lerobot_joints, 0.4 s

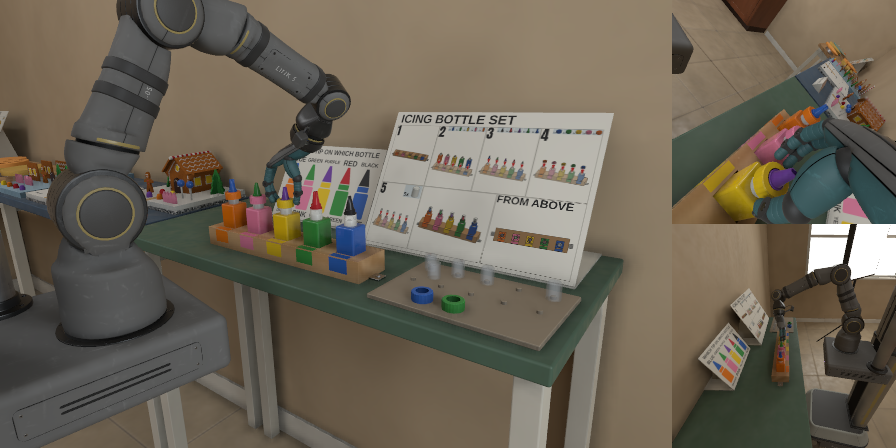R joints 4 19 7 100 35 74 -117, 424 111 120, 0 0 -100, -27 96 0, 42, tips 12 12 105, 20 66 105, 5 67 106. Torso joints 509. Base. Camera -98 -661 329, 62 74 -28, 76 -65 -4
{"j1.pos": 4.3, "j2.pos": 18.6, "j3.pos": 6.9, "j4.pos": 100.2, "j5.pos": 35.4, "j6.pos": 73.9, "j7.pos": -117.0, "grip.pos": 52, "thumb_x.pos": 12.3, "thumb_y.pos": 12.0, "thumb_z.pos": 104.7, "index_x.pos": 20.1, "index_y.pos": 66.3, "index_z.pos": 105.3, "middle_x.pos": 5.5, "middle_y.pos": 66.6, "middle_z.pos": 105.7, "t1.pos": 508.7, "forward.pos": 0.0, "left.pos": 0.0, "turn_left.pos": 0.0}

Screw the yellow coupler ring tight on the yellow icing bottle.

{"j1.pos": -0.2, "j2.pos": 34.2, "j3.pos": 13.7, "j4.pos": 77.9, "j5.pos": 13.7, "j6.pos": 99.2, "j7.pos": -145.5, "grip.pos": 37, "thumb_x.pos": 12.4, "thumb_y.pos": 18.3, "thumb_z.pos": 104.7, "index_x.pos": 20.1, "index_y.pos": 59.9, "index_z.pos": 105.3, "middle_x.pos": 5.5, "middle_y.pos": 59.3, "middle_z.pos": 105.7, "t1.pos": 508.7, "forward.pos": 0.0, "left.pos": -0.3, "turn_left.pos": 0.0}
